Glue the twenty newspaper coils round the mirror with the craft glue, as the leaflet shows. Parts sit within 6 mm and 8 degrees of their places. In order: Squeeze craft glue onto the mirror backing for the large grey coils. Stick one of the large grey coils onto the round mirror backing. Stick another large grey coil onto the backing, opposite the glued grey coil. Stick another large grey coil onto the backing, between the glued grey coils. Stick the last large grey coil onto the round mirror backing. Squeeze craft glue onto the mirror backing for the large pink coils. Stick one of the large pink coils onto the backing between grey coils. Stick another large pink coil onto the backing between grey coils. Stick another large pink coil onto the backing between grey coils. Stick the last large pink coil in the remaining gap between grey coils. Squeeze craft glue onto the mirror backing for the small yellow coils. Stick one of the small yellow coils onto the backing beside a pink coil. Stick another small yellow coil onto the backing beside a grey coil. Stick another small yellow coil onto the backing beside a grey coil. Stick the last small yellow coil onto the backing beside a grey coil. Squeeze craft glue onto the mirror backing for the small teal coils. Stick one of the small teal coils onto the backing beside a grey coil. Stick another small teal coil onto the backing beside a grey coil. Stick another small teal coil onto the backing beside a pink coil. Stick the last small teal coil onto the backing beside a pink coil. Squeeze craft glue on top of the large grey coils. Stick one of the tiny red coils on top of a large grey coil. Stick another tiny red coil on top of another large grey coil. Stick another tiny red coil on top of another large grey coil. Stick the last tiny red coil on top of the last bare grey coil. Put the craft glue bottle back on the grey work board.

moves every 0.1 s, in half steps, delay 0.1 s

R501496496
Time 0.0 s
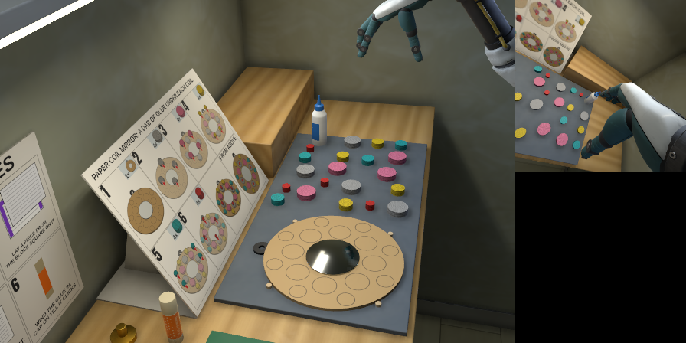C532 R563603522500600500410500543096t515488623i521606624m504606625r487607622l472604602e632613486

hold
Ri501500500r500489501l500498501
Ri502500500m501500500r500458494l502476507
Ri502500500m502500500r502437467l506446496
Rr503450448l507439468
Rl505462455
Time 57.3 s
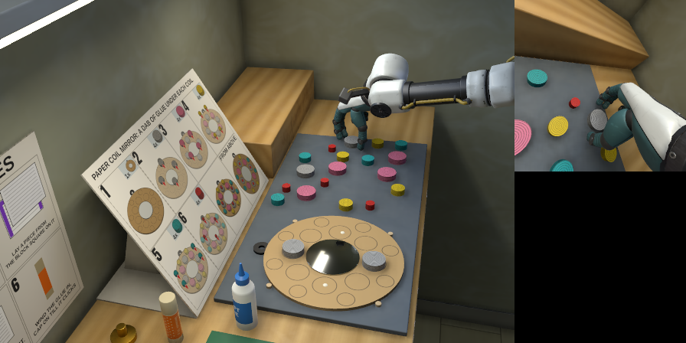C532 R548664543500600500451500587054t515513624i524581625m506582625r490540566l479539559e619598468

Rt500505500i500495500
Rt500504500i500495500m500495500
Rt500504500i500495500m500495500
Ri500495500m500495500
Rt500504500i500494500m500495500
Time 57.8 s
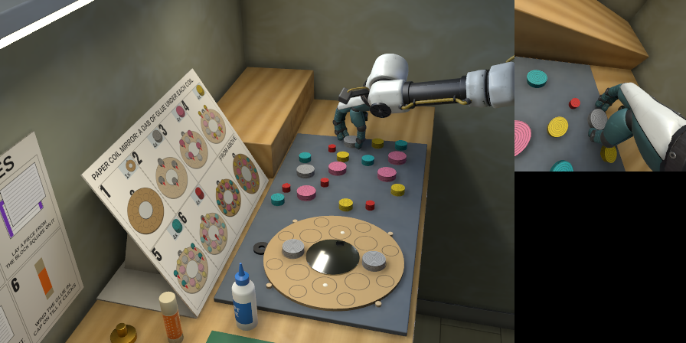C532 R548664543500600500451500587042t515519624i524577626m506575625r490540566l479539559e619598468

Rm500495500
Rt500504500i500493500m500495500
R501496496t500499500i500493500m501500500
R503488497i500493500m500501500
R504476495i500492499
R498466482500498500500t500504499i499497499m500498499
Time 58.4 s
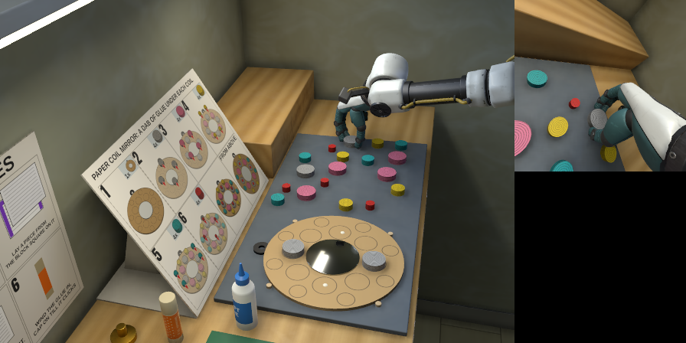C532 R548663543500600500451500587037t515519625i524569626m506573626r490540566l479539559e621597469

R495464464500494500500t501510499i499497499m500495499r500500499l500500499
R489470438500488500500t501514498i499496499m500494499r500500497l500500497
R486478418500482500500i499494499m500495499
R480486400500476500500i499493498m500494498r500500497l501500497
R479490393500472500500t501512498r500500497l501501498
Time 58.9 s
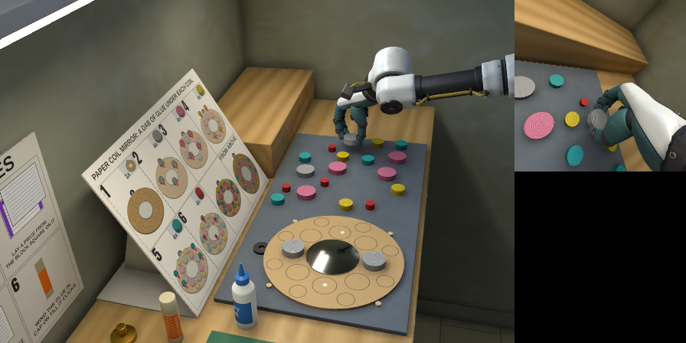C532 R545657530500600500443500582034t515521624i524569626m506571626r490540563l479539557e632594472

R476492388498470499500l501501498
R476494388498468499500r500500497l500500498
R474494389498468499500
R474494389500470500500i499494499r500501497l500500498
R474496388500470500500
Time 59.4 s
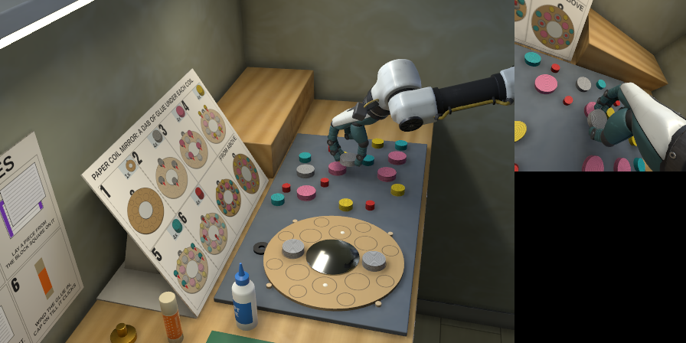C532 R540656504500600500424500566033t515521625i524568625m506571625r491540559l479540554e637597468

R476500384497470501500t501509498i500496499m500497499l500501498
R475500386497470501500r499501499
R474502388500470500500l500501499
R475502392500472500500i499495499m500496499r499501499
R476504395500472500500
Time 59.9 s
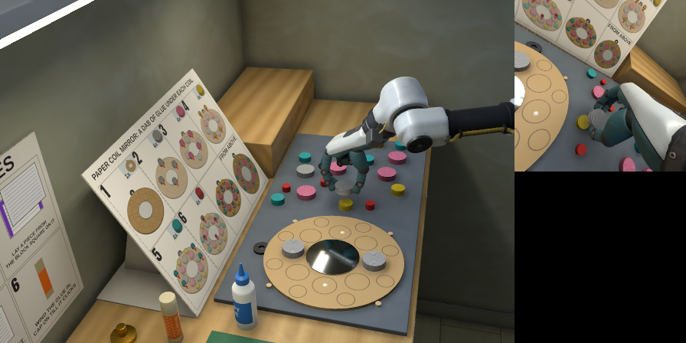C532 R534656479500600500412500547034t515521624i524568626m506571625r490542557l479541551e636608458

R479506404498476499500
R484510419498482499500
R488516442500490500500
R493524461
R497524480
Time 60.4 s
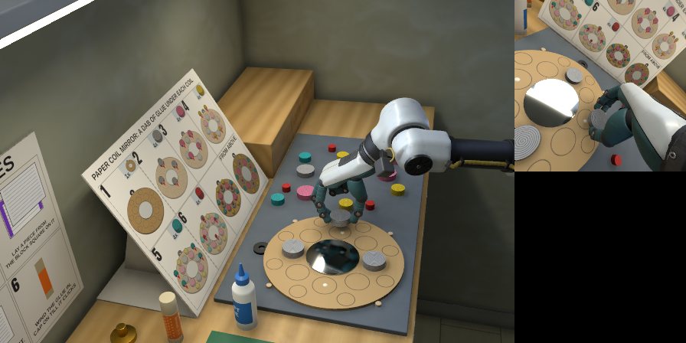C532 R530659458500600500405500531034t515521624i524569626m506571625r490542557l478541551e632620440

R499520491
R501510498
hold
Rm500496499r500501500
R501506498t501511499i499495499m500495499r500501499
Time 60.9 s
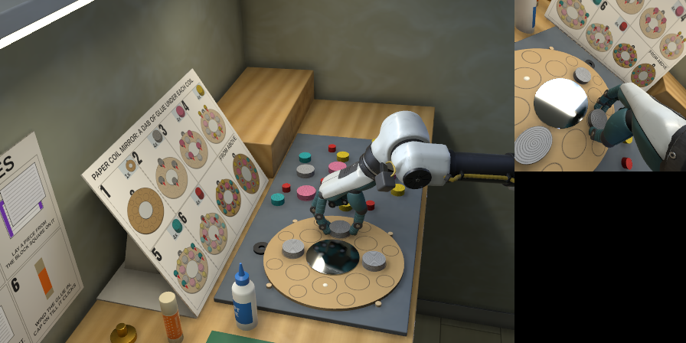C532 R529662456499600500405499530033t515521624i524568626m506571625r490543556l478541551e631622436

Rt501512498i499494499
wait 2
Rt500506499i500497499m500497499
Rt500501500i500501500m500500501
Rt500498500i500502500m500502500
Rt500496500i500504500m500504500
Rt500494500i500510500m500506500r500499502l500499502
Rt500493500i500511500m500506500r500497503l501497503
Ri499510500m500505500r500498506l500498505
Rt500494501m500504500r500499504
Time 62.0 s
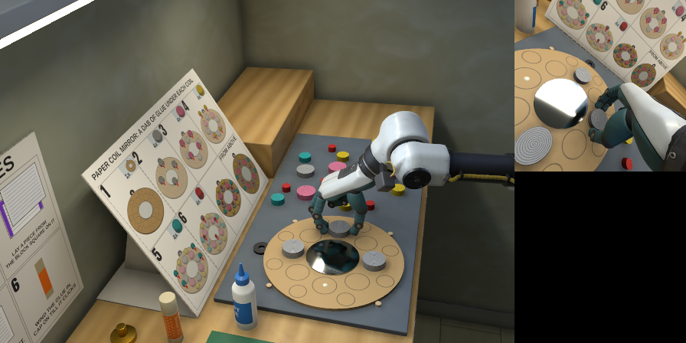C532 R529662456499600500405499530045t515517624i524577625m506577625r490541559l479539553e631622435

R503498499t500494501l500500502
R503484499i500501500m500501500r500500502l501500502
R501472509t500502500r500500504l501500503
R496462528t501510499i500497500m500497500r500500502l500500502
R489466551t501509499r500500501
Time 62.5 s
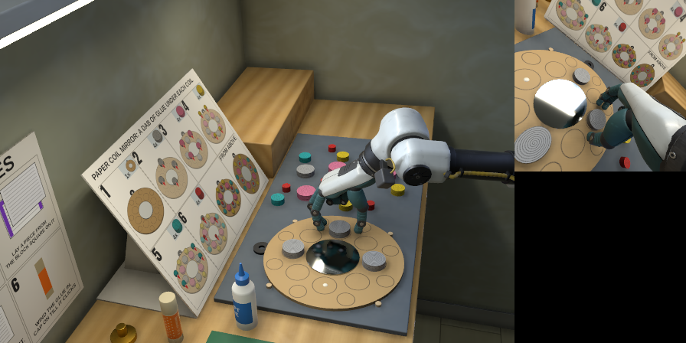C532 R529659457500600500405500531051t515515625i523581625m506580625r490540564l479539558e631621439

R484474571500502500500t500501500i500499500m500499500r500500501
R481482589t499493500i500502500m500503500l500500501
R479488599500504500500t499491500i501503500m500505500
R477490605
R475494604500504500500i500501500
